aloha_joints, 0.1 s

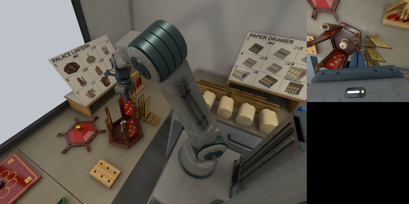R joints 142 -27 120 113 28 56 -50, 489 -78 1004, 0 0 -100, 25 -97 0, 3. Torso joints 513. Base. Camera 101 339 1525, 34 -63 -70, -87 -49 1
[2.480, -0.468, 2.089, 1.975, 0.491, 0.982, -0.880, 0.03, 0.513, 0.000, 0.000, 0.000]

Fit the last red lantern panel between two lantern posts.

[2.479, -0.469, 2.091, 1.979, 0.494, 0.977, -0.881, 0.00, 0.513, 0.000, 0.000, 0.000]
